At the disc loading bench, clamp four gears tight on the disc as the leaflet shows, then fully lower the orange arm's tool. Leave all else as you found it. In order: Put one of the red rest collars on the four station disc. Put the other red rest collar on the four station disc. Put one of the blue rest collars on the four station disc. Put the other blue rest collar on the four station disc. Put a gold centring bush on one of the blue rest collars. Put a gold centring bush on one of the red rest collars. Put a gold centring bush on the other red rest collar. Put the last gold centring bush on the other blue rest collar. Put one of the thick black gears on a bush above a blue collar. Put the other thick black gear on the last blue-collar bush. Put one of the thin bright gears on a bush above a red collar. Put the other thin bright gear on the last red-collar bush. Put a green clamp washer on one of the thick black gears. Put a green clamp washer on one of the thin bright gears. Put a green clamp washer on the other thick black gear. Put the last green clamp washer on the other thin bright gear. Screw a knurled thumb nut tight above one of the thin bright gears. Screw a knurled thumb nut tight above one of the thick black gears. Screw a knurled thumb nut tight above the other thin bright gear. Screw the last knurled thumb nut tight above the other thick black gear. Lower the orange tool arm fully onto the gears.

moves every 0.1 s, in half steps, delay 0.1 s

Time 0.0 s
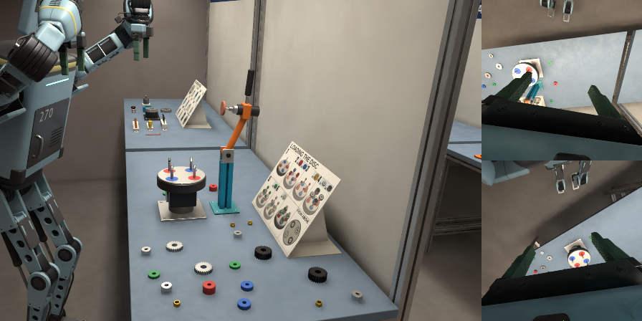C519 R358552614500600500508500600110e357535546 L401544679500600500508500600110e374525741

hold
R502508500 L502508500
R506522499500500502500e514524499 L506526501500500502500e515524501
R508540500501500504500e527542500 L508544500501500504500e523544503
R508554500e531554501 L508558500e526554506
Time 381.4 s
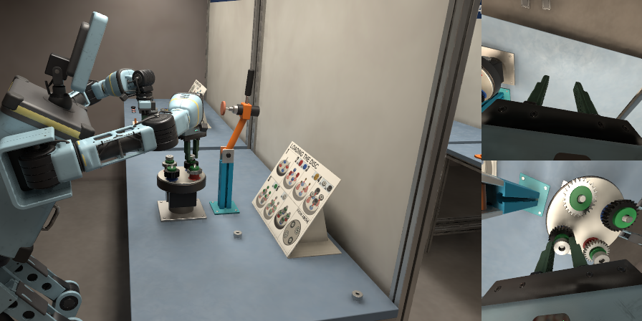C519 R457630633500600500427501431029e441584557 L402619684501600499473501596048e334589712

R496498501500574502500
R498498500500554502500
R498498500500532502500
hold
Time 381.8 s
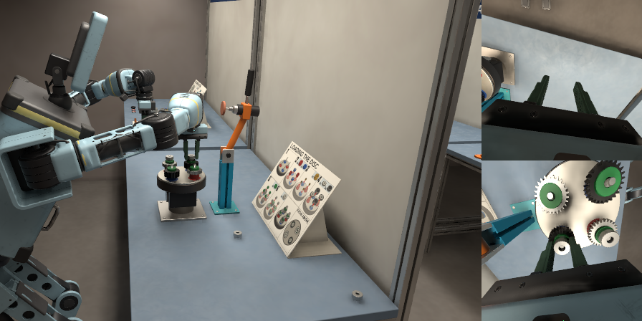C519 R457630632500600500403500474029e441583557 L402619684501600499473501596048e334589712

hold
R499498502500500502514
R499498502500500502509
hold
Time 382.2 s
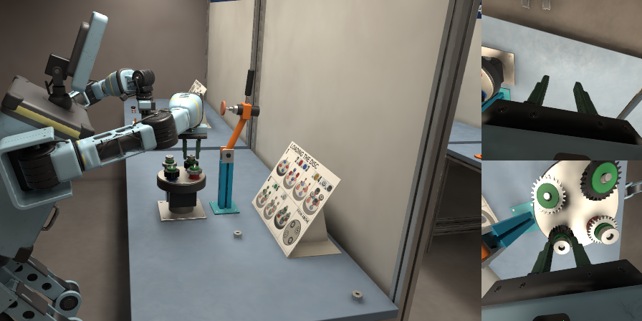C519 R457630633500600501403500477042e441583557 L402619684501600499473501596048e334589712

hold
R500502498500498500500
R500500498500484500500
R500500500500464500500
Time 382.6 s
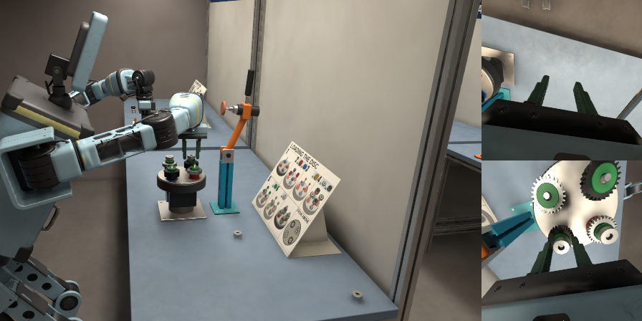C519 R457630633500600501403500475038e441583557 L402619684501600499473501596048e334589712

R500500500500442500500
R500500500500420500500
R500500500501404498500
R500500500501396498500
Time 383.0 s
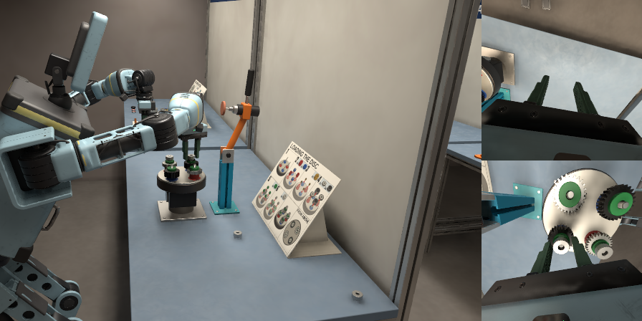C519 R457629633499600500426500432038e441584557 L402619684501600499473501596048e334589712

R500500500500392500500
R502500500500392500500
R500502500500390498500
R500500500500390498500
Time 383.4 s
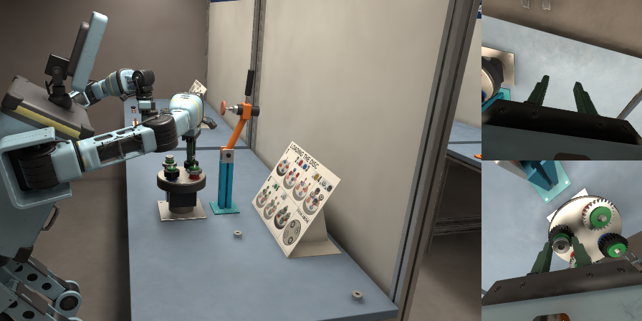C519 R457630633500600501498501400038e442585557 L402619684501600499473501596048e334589712

R500500500500390500500
R500500500500390500500
R500500500502392500500
R500500500502392500500
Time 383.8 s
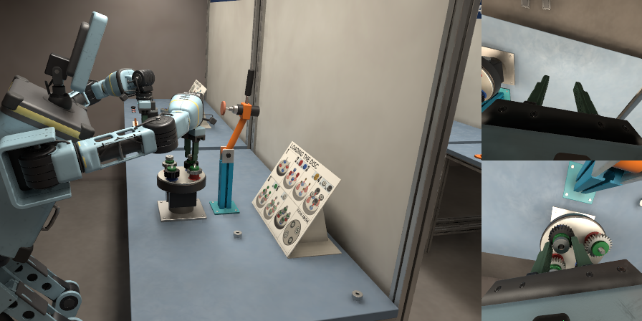C519 R457630633500600500572501430038e442586558 L402619684501600499473501596048e334589712

R500500500500390498500
R500500500500390498500
R500500502500392500500
R500502500500392500500
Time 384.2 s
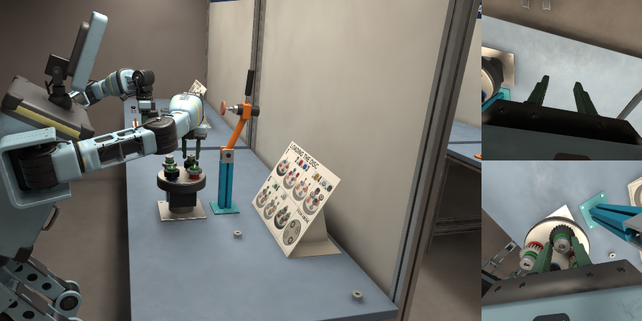C519 R457630633500600501600500504038e442587558 L402619684501600499473501596048e334589712

R500500500500390500500
R500500500500392500500
R500500500501392498500
R500500500501390498500
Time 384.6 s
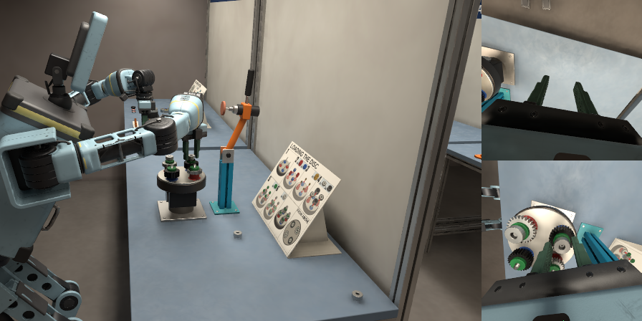C519 R457630633500600501566500575038e442588558 L402619684501600499473501596048e334589712

R500498500500390500500
R500500500500390500500
R500500500500390500500
R500500500500392498500
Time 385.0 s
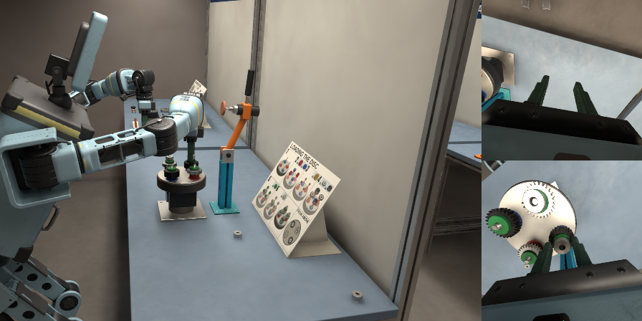C519 R457630633500600501490499599038e442588558 L402619684501600499473501596048e334589712

R500500500500396498500
R500500500500404500500
R500500500500424500500
R500500500500442500500
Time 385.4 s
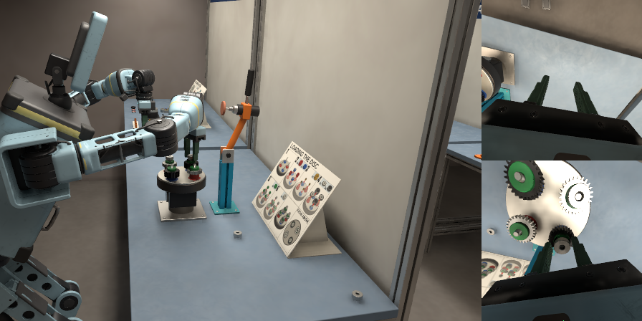C519 R457629633500600501425499567038e442588558 L402619684501600499473501596048e334589712

R500500500500456500500
R500500500500464500500
R500500500500478500500
hold
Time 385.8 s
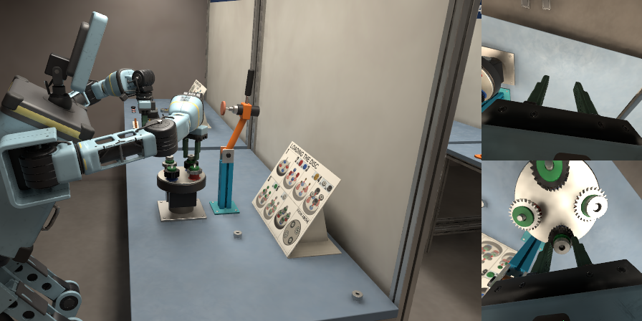C519 R457630633499600501408499540038e442589558 L402619684501600499473501596048e334589712

hold
R500500500500500500462
hold
hold
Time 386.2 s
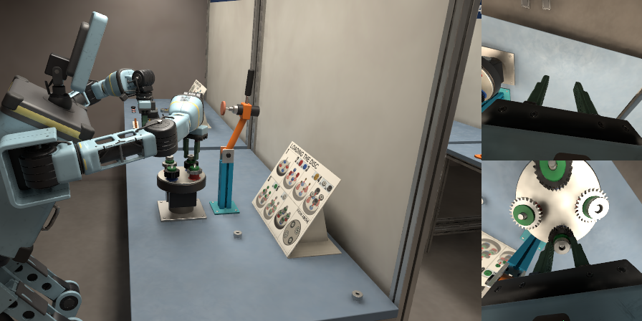C519 R457629633499600501408499539029e442589558 L402619684501600499473501596048e334589712

hold
R500500500500502498500
R500500500500516498500
R502500500500534500500
R502500500500556500500
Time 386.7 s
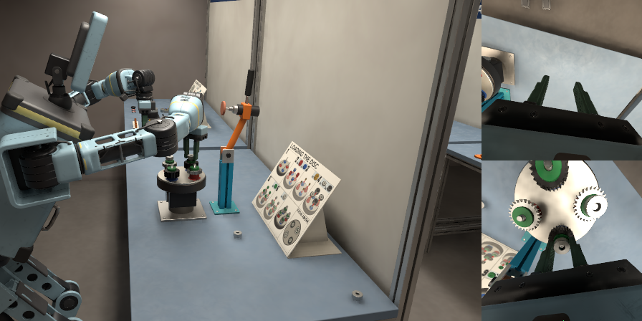C519 R457630633500600501411499546029e442589558 L402619684501600499473501596048e334589712

R502500501500576500500
R502500500500592500500
R502500500500600500500
R502500500500604502500
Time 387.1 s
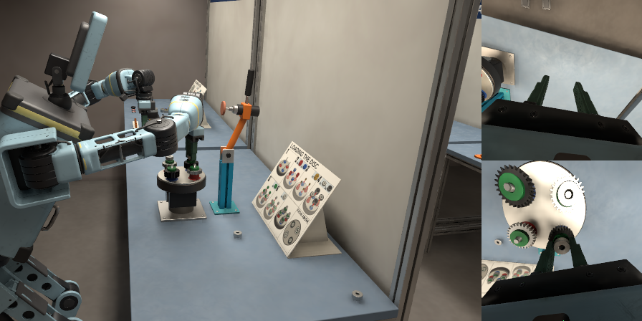C519 R457630633500600501452499588029e442588558 L402619684501600499473501596048e334589712

R502500500500604502500
R502498500500604500500
R502498500500604500500
R502498500500604500500
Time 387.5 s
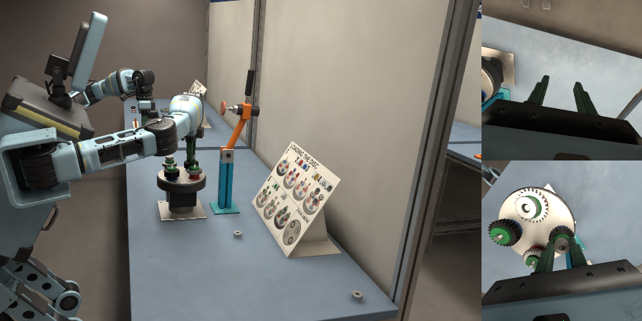C519 R457630633500600501527499596029e442588558 L402619684501600499473501596048e334589712

R501498498500604502500
R501498498500604502500e500490500
R501498498500604500500
R501498498498606500500
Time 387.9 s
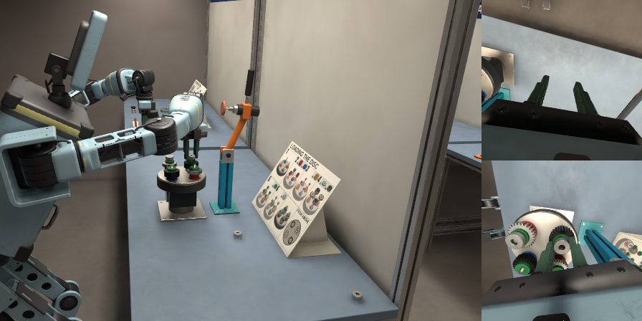C519 R457630633500600501586499550029e442587558 L402618684501600499473501596048e334588712

R500498498499606502500
R500498498500604502500
R499498496500604502500
R499498496499606502500
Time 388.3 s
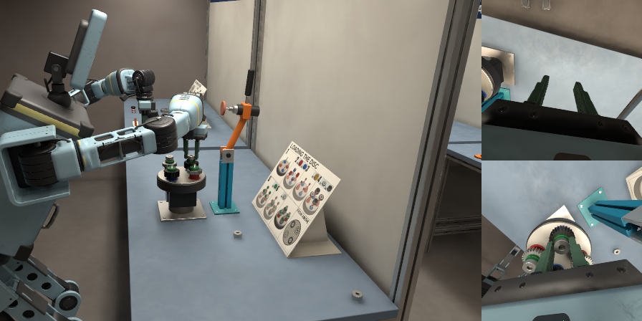C519 R457630633500600501597500476029e442587558 L402619684501600499473501596048e334587712

R500500500500482498500
hold
R500500502
hold
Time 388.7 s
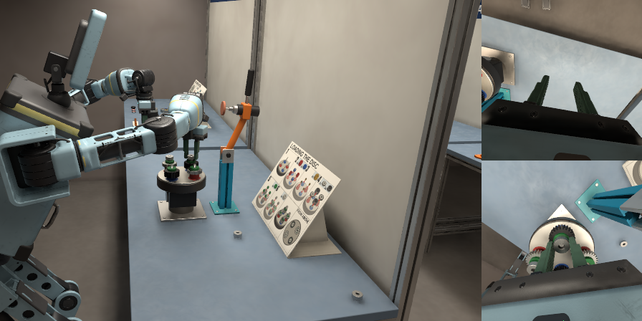C519 R457630632500600501596500473029e442586557 L402619684501600499473501596048e334587712

hold
R500500502502504500500
R500500502502510500500
R500500502500512500500
R500500502500512500500
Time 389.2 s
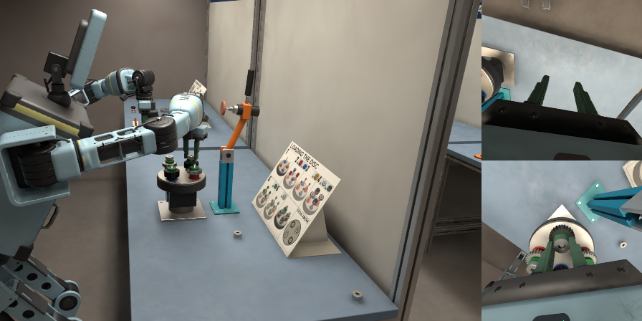C519 R457630632500600501596500471029e442587557 L402619684501600499473501596048e334587712

R500500502500514500500
R500500502500514500500
R500500502500514500500
R500500502500514500500
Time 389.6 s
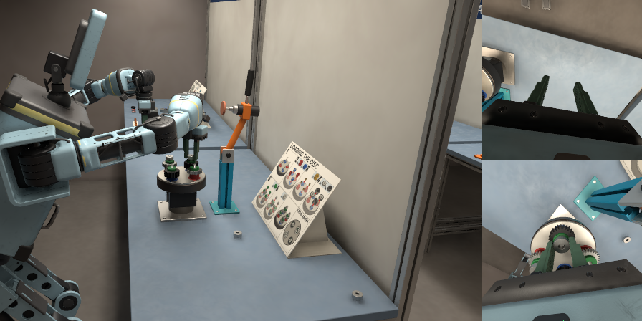C519 R457630632500600501593500463029e442586557 L402619684501600499473501596048e334587712

R500500502500514500500
R500500502502514500500
R500500502502514500500
R500500502500514500500
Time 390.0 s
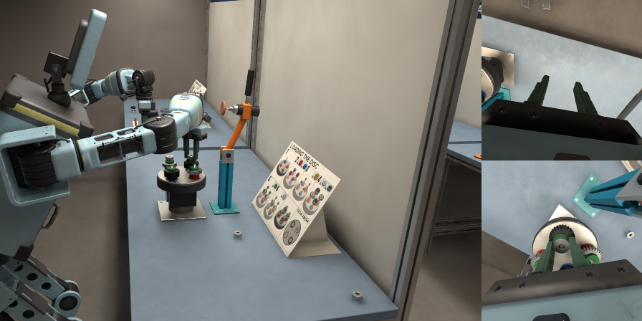C519 R457630633500600501589500455029e442586557 L402619684501600499473501596048e334587712

R500500502500514500500
R500500502500514500500
R500498502500514500500
R500498500500514500500
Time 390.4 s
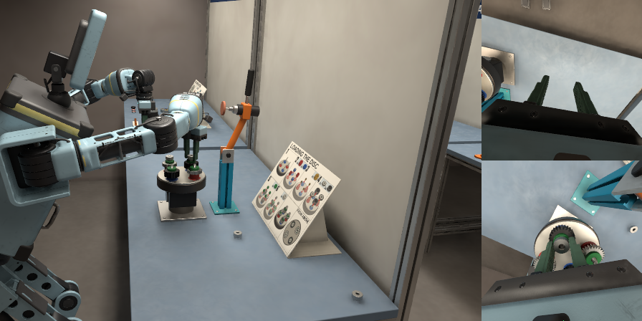C519 R457630633501600501585500448029e442586557 L402619684501600499473501596048e334587712

R500500500500514500500
R500500500500514500500
R500500500500512500500
R500500500500508500500
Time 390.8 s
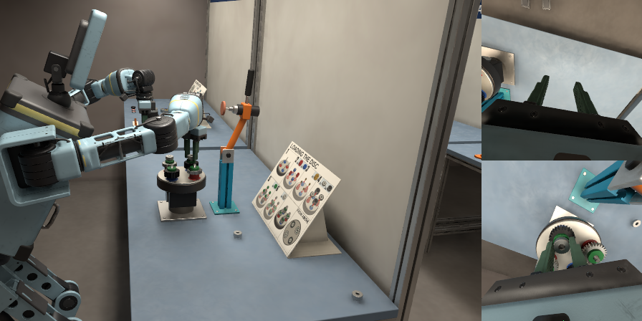C519 R457630633501600501581500441029e442586557 L402619684501600499473501596048e334587712

R500500500500506500500
R500500500500506500500
R500500500500506500500
R500500500500508500500
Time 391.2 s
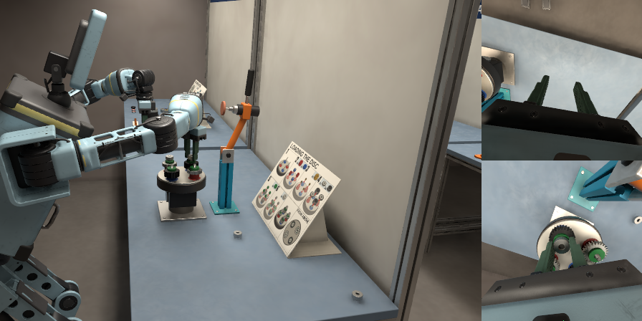C519 R457630633501600501578500438029e442586557 L402619684501600499473501596048e334587712

R500500500500510502500
R500500500500512502500
R500500500500514500500
R500500500500512500500
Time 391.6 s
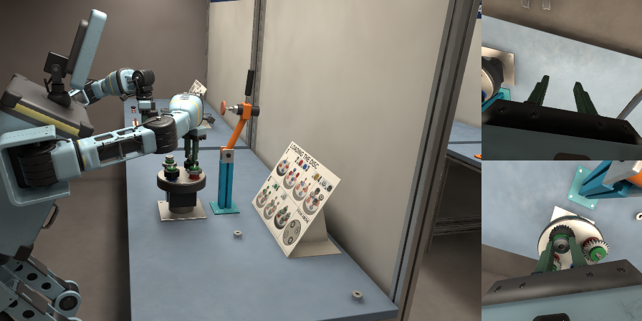C519 R457630633500600501575501434029e442586557 L402619684501600499473501596048e334587712

R500500500500508500500
hold
hold
hold
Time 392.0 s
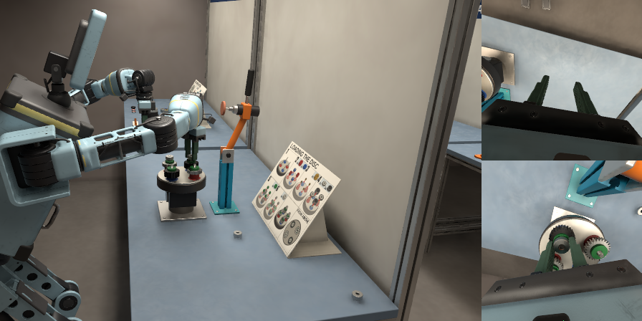C519 R457630633500600501571500430029e442586557 L402619684501600499473501596048e334587712

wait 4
R500500500500512500500
R500500500500520500500
R500500500500524500500
R500500500500526500500
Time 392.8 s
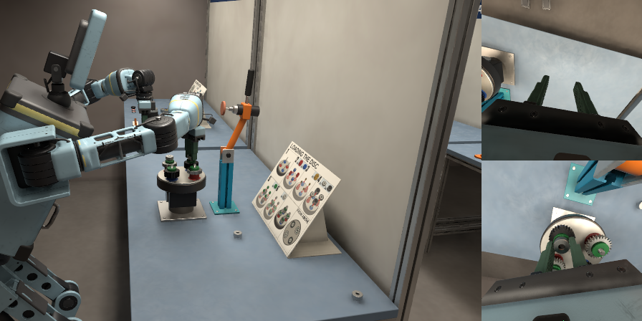C519 R457630633501600501565500424029e442586557 L402619684501600499473501596048e334587712

R500500500500526500500
R500500500500500500500
hold
hold
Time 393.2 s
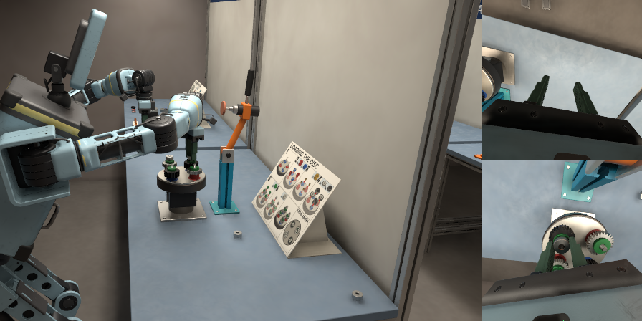C519 R457630633501600501559500419029e442586557 L402619684501600499473501596048e334587712

hold
hold
R500500500500498500515
hold
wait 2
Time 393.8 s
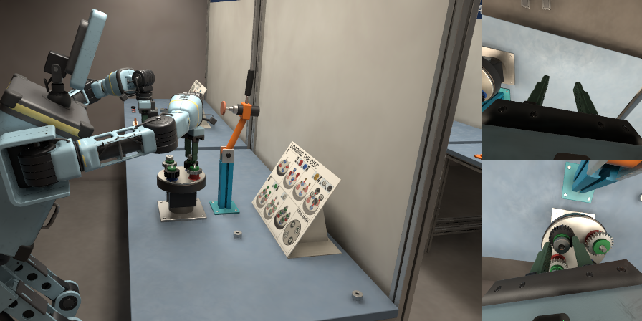C519 R457630633501600501559500419044e442586557 L402619684501600499473501596048e334587712

hold
R500500500500490500500
R500500500500474500500
R500500500500454500500
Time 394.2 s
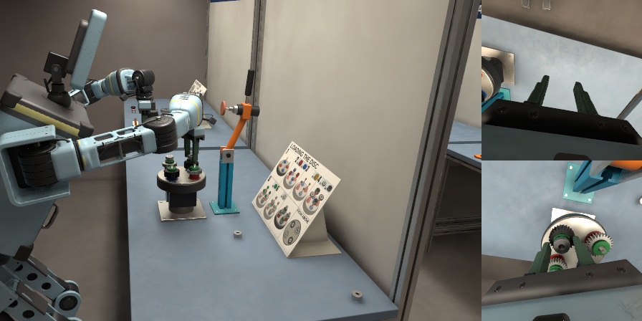C519 R457630633501600501564500423044e442586557 L402619684501600499473501596048e334587712

R500500500500436500500
R500500500500420498500
R500500500500412498500
R500502500500408500500
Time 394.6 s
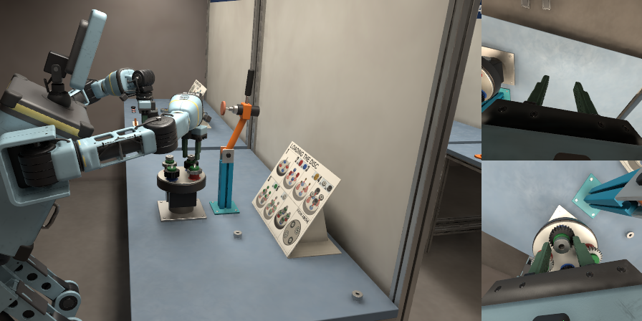C519 R457630633501600501593499464044e442586557 L402619684501600499473501596048e334587712

R500502500500408500500
R500500500500408498500
R500498500500408498500
R500500500498410500500
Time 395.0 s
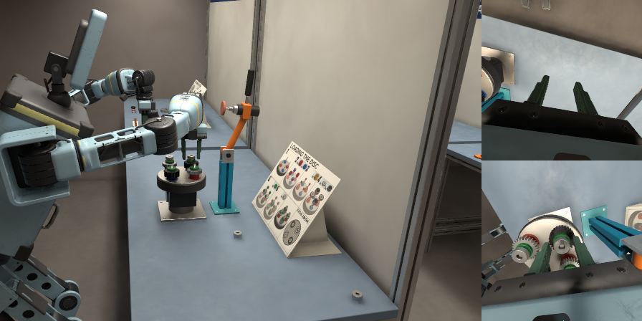C519 R457630633501600501595499531044e442587557 L402619684501600499473501596048e334587712

R500502500498416500500
R500500500500430500500
R500498500500448500500
R500490500500468500500
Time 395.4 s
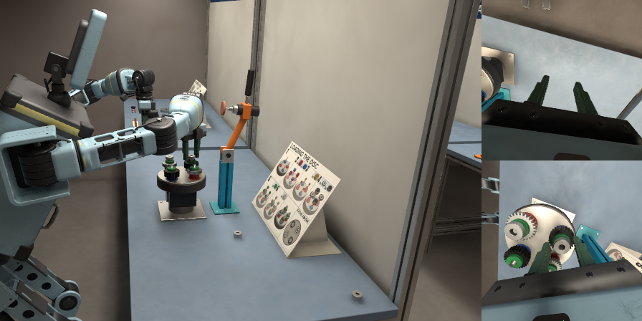C519 R457630633500600501563499578044e442587558 L402619684501600499473501596048e334587712

R500474500
R503460487500494498500
R509456467500490500500
R517466441500484500500
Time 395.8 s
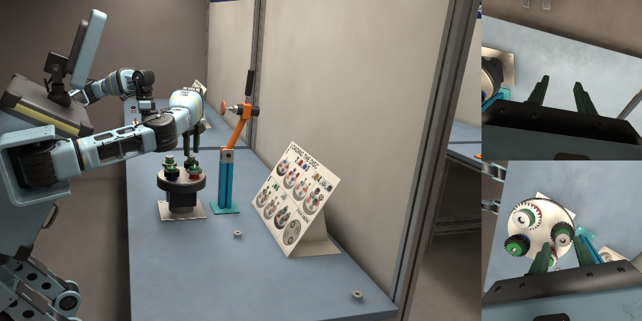C519 R458624631501600501553499585044e442585557 L402619684501600499473501596048e334587712

R526484418500480500504
R528496407500478500500
R528502407498478500500
R528504407498478500497e526492410
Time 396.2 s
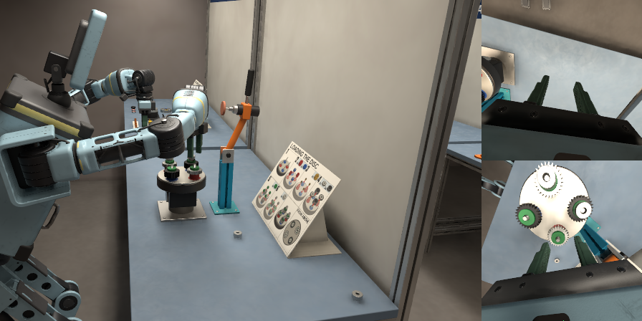C519 R463620613501600501540498592048e449584541 L402619684501600499473501596048e334587712

R526506410499478502500
R530508409499478502500e514498412
R537514411499478502500
R550520425500478500500
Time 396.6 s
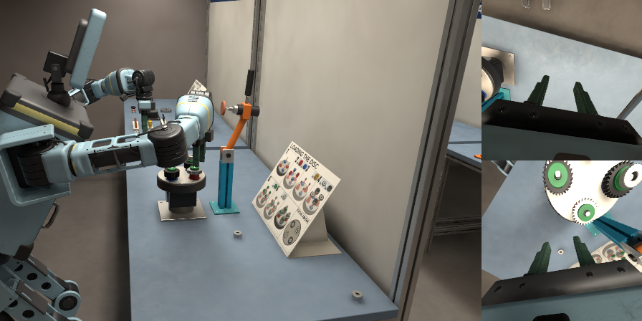C519 R469622594500600501524499597045e453583522 L402619684501600499473501596048e334587712

R564534442500478500500
R574544458498478500504
R579548469498478500500
R581550477500476500497
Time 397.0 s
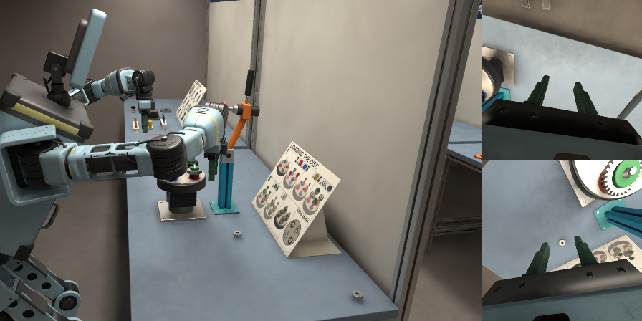C519 R483629582500600500507500600049e454588511 L402619684501600499473501596048e334587712

R583552478500476498500
R575558480500478498500
R567566486500478498500
R549576491500478498500
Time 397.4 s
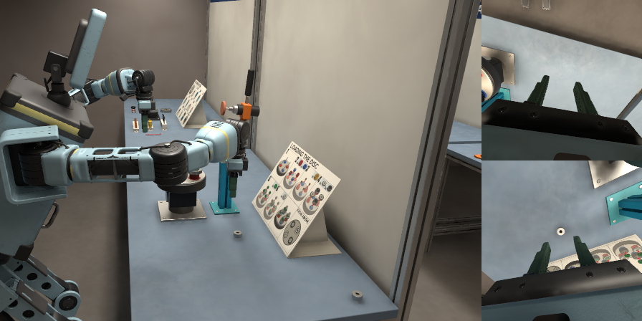C519 R500641577499600500490500599046e455593514 L402619684501600500473501596048e334587712

R527586492500478498500
R511582495500480498500
R504572499500486500500
R500556502500492500500
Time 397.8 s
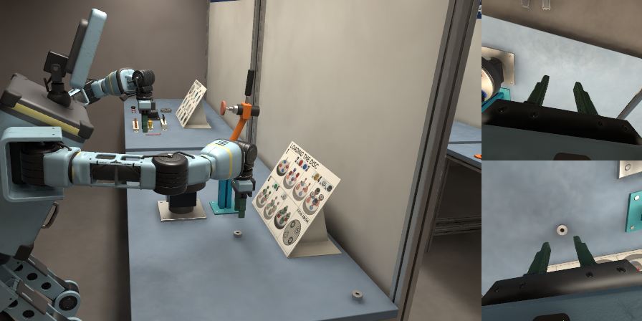C519 R505659575500600500475500597046e455602517 L402619684501600500473501596048e334587712

R500542502
R500524502
R499510502
hold
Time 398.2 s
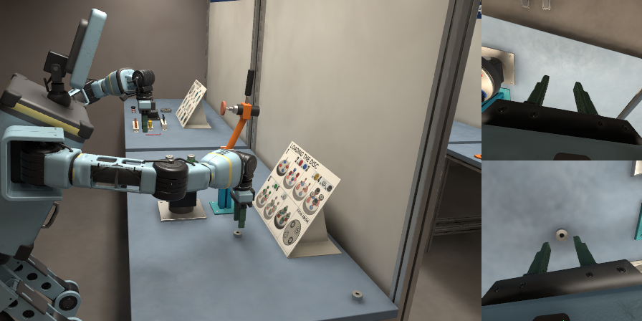C519 R505667576500600500472500596046e454606518 L402619684501600499473501596048e334587712

hold
hold
R500506500
R500512500500500500503
R498518499
